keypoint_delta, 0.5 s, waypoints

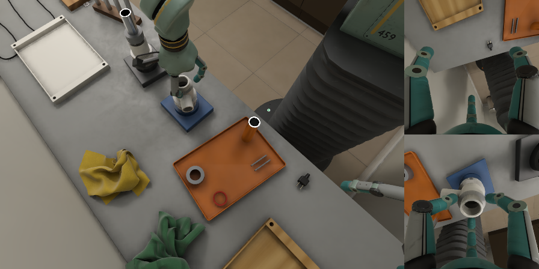R -68 503 339, 0 100 0, 21 0 98, 60, tips 0 -38 146, 32 19 147, -33 19 147. L 313 391 -5, 0 100 0, -81 0 59, 142, tips 0 82 147, 71 -41 147, -71 -41 147. Base. Camera 1511, -3 94 34, 100 3 0

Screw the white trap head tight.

R499500500587500531414500469t500500500i500500500m500501500 L500500500 B500500500
